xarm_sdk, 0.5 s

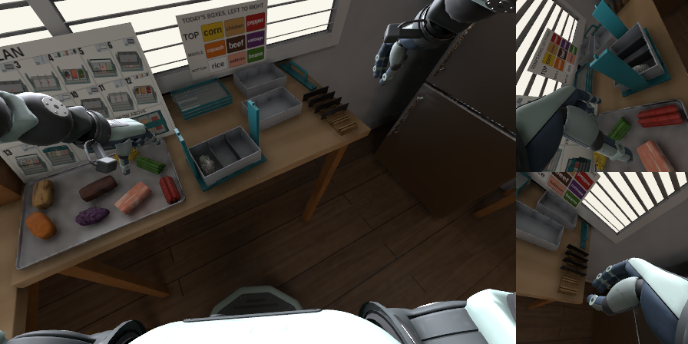R 541 -301 237, 0 0 -100, 99 -10 0, 13, tips 13 27 104, 20 52 105, 5 52 106, -8 34 55. L 450 236 122, 2 9 -100, -87 49 3, 60, tips 13 10 103, 13 -87 105, 5 -37 62, -8 -34 55. Base. Head -4 55. Camera 125 -4 502, 57 -4 -82, -7 -100 0
right.set_servo_cartesian([541.1, -300.9, 236.8, 179.9, 0.0, 84.0])
right.set_gripper_position(134)
right.move_thumb(12.6, 26.6, 104.4)
right.move_index(19.5, 51.5, 105.1)
right.move_middle(5.3, 52.2, 105.8)
right.move_ring(-8.1, 34.0, 55.5)
left.set_servo_cartesian([450.2, 236.4, 122.3, 178.4, 5.1, -119.4])
left.set_gripper_position(629)
left.move_thumb(12.8, 10.5, 103.1)
left.move_index(12.9, -86.9, 104.5)
left.move_middle(5.2, -36.5, 62.0)
left.move_ring(-8.4, -34.0, 55.4)
base.move(0.0, 0.0, 0.0)
head.move(-3.7, 55.3)

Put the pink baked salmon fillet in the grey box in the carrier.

right.set_servo_cartesian([541.2, -300.6, 236.7, 179.9, 0.1, 84.0])
right.set_gripper_position(135)
right.move_thumb(12.3, 25.9, 104.4)
right.move_index(19.5, 51.3, 105.9)
right.move_ring(-8.2, 34.0, 55.6)
left.set_servo_cartesian([435.2, 283.1, 98.4, 179.0, 3.1, -140.9])
left.set_gripper_position(630)
left.move_thumb(12.9, 10.6, 103.1)
left.move_index(12.9, -88.6, 103.9)
left.move_middle(5.2, -36.7, 61.3)
left.move_ring(-8.4, -34.0, 55.5)
base.move(0.2, -0.2, 0.0)
